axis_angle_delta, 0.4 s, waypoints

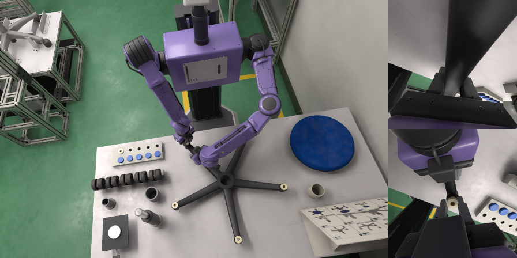R 359 -146 104, 0 0 -100, 60 -80 0, 28. L 401 -114 28, -45 -33 -83, 59 -80 -1, 36. Base. Camera 862 -68 1211, -45 -3 -89, 13 99 -9

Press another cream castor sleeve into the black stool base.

right position: 0.0 0.0 -1.2; gripper: 0.0
left position: 0.0 0.0 0.0; rotation: -0.48 -0.21 -0.85 0.5; gripper: 2.6
base: 0.0 0.0 0.0
